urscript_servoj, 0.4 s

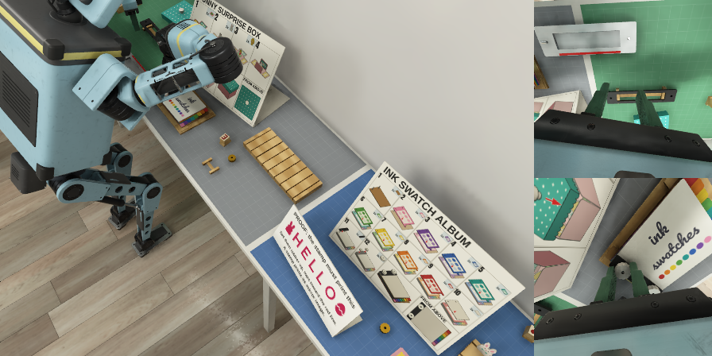R joints -35 141 63 136 -82 69 136, 346 -151 48, 0 0 -100, -70 -71 0, 24. L joints 125 35 -76 126 -75 101 -111, 368 119 149, 0 0 -100, 40 92 0, 46. Torso joints 382. Base. Camera -216 -1158 1168, 38 38 -84, 71 -70 0
servoj([-0.6176, 2.4598, 1.1065, 2.3763, -1.4387, 1.2086, 2.3678]) # right
rq_move(200) # right
servoj([2.1855, 0.6190, -1.3314, 2.2036, -1.3157, 1.7573, -1.9310]) # left
rq_move(149) # left
set_torso([0.382])
set_base([0.000, 0.000, 0.0000])

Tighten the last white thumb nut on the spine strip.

servoj([-0.6039, 2.4676, 1.0959, 2.3721, -1.4293, 1.1991, 2.5196]) # right
rq_move(222) # right
servoj([2.1852, 0.6204, -1.3313, 2.2040, -1.3159, 1.7571, -1.9320]) # left
set_base([0.000, 0.000, -0.0001])
